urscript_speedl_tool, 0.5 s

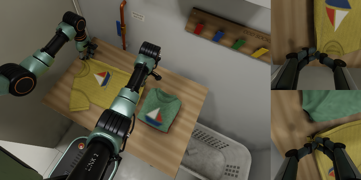R 53 744 379, -5 100 -2, -58 -5 -81, 0, tips 0 -5 142, 12 7 144, -12 7 144. L -244 744 525, 1 100 -4, -44 -3 -90, 0, tips 0 5 142, 12 -7 144, -12 -6 144. Base. Camera 1608, 2 91 40, 100 -2 0

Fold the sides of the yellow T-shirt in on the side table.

speedl(in_tool([-0.004, -0.034, 0.023, -0.06, 0.05, -0.02]), a=5) # right
rq_move(254) # right
set_thumb([0.000, 0.000, 0.000]) # right
set_index([0.000, 0.000, 0.000]) # right
set_middle([0.000, 0.000, 0.000]) # right
speedl(in_tool([0.001, -0.035, 0.022, -0.07, -0.03, 0.00]), a=5) # left
rq_move(255) # left
set_thumb([0.000, 0.000, 0.000]) # left
set_index([0.000, 0.000, 0.000]) # left
set_middle([0.000, 0.000, 0.000]) # left
set_base([0.000, 0.000, 0.000])
